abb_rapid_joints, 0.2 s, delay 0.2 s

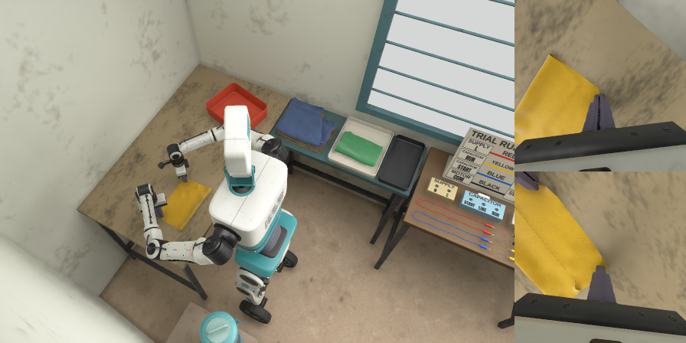R joints 66 22 -79 72 70 -84 5, 524 -125 818, -2 2 -100, 69 -72 -3, 0. L joints 58 16 -66 69 58 -91 0, 528 103 814, -2 -2 -100, 72 69 -3, 2. Torso joints 408. Base. Camera -357 589 2596, 27 -45 -85, -89 -46 -4
T_ROB_R: MoveAbsJ [65.7,22.4,-79.5,72.1,70.0,-83.9,4.6], vmax, fine, tool0;
T_ROB_R: g_MoveTo 0.0;
T_ROB_L: MoveAbsJ [58.1,16.3,-66.1,68.7,58.3,-90.6,-0.5], vmax, fine, tool0;
T_ROB_L: g_MoveTo 1.9;
Set_torso [408.5];
Set_base [0.0,0.0,0.0];

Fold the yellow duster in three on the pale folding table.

T_ROB_R: MoveAbsJ [66.3,22.7,-79.1,71.6,70.4,-84.4,3.7], vmax, fine, tool0;
T_ROB_R: g_MoveTo 23.0;
T_ROB_L: MoveAbsJ [58.0,16.3,-66.1,68.5,58.2,-90.4,-0.5], vmax, fine, tool0;
T_ROB_L: g_MoveTo 0.0;
